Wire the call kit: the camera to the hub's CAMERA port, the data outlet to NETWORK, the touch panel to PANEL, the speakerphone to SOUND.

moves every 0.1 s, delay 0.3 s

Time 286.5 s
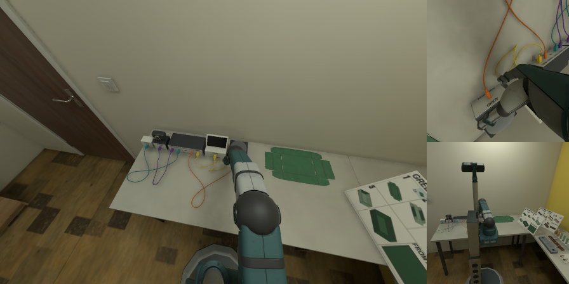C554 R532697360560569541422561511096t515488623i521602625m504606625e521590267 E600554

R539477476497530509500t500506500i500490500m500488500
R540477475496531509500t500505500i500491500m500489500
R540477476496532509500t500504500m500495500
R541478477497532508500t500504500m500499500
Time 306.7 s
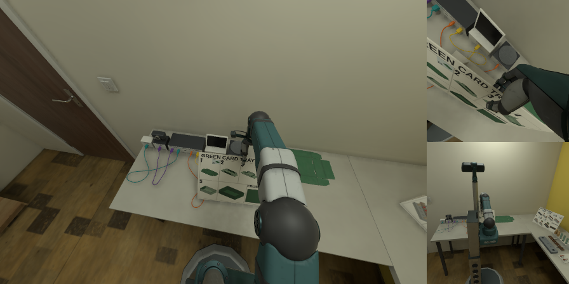C554 R534656338490580441514560579039t515519625i522575625m504571625e529574260 E600554

hold
R500499500
R498495503
R497491506
R496484509
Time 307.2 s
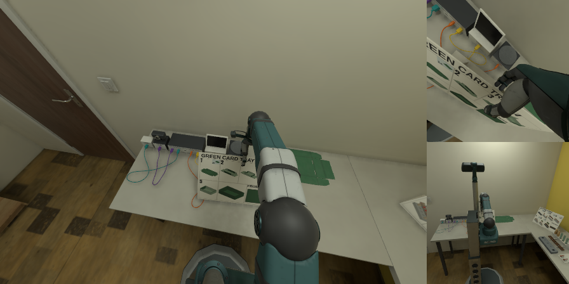C554 R534656337490580441514560579052t515513624i521581626m504580625e529574259 E600554

R495478510
R495473504
R496472495
R495473481
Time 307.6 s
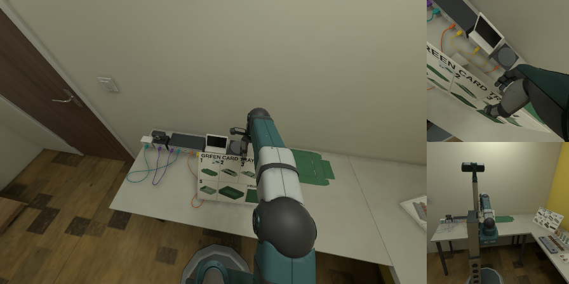C554 R533652340490580441514560579052t515513624i521581626m504581625e528575260 E600554

R494476469
R494478461
R494480459
R496485465
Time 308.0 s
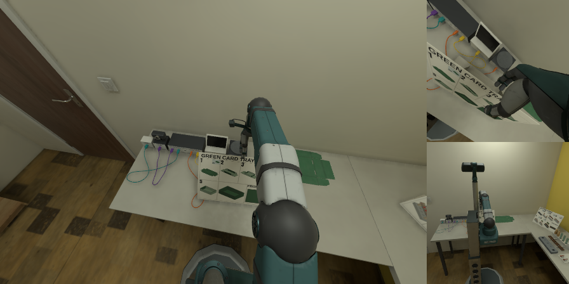C554 R531641338490580441514560579052t515513624i521581626m504581625e527570257 E600554

R497490475
R499495487
R499498496
hold
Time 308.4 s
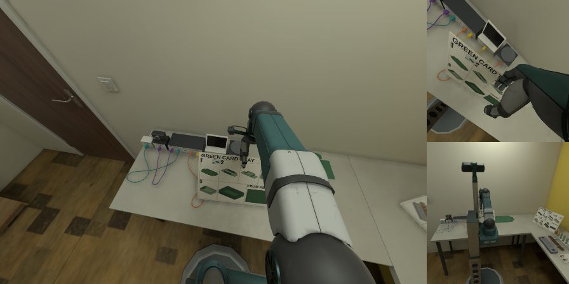C554 R529634323490580441514560579052t515513624i521581626m504581625e526553244 E600554

hold
hold
hold
hold
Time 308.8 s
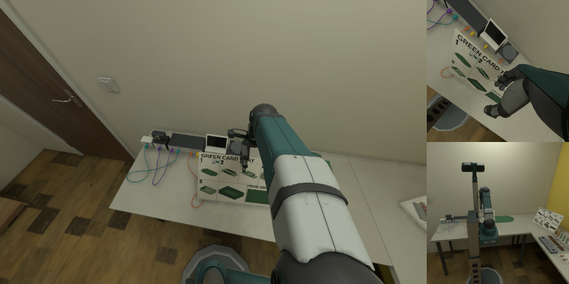C554 R528632319490580441514560579052t515513624i521581626m504581625e525551241 E600554

R500500501
hold
hold
hold
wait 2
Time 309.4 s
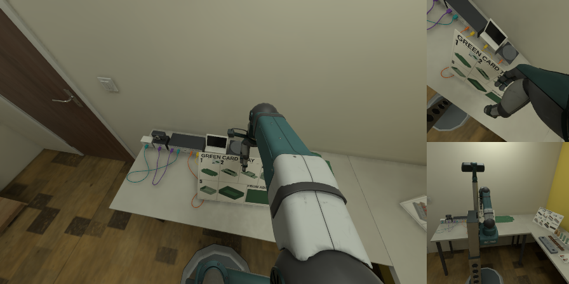C554 R528632320490580441514560579052t515513624i521581626m504581625e525551241 E600554

hold
hold
hold
hold
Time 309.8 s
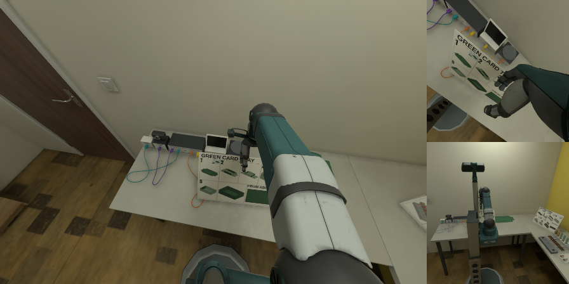C554 R528632320490580441514560579052t515513624i521581626m504581625e525551241 E600554

hold
hold
hold
hold
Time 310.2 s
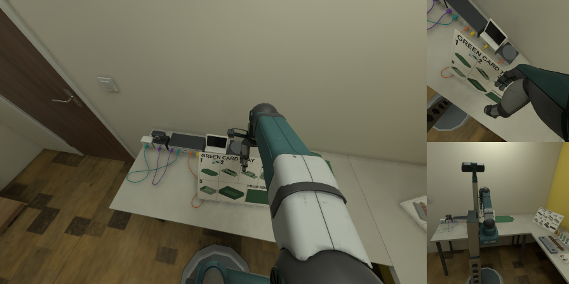C554 R528632320490580441514560579052t515513624i521581626m504581625e525551241 E600554

done
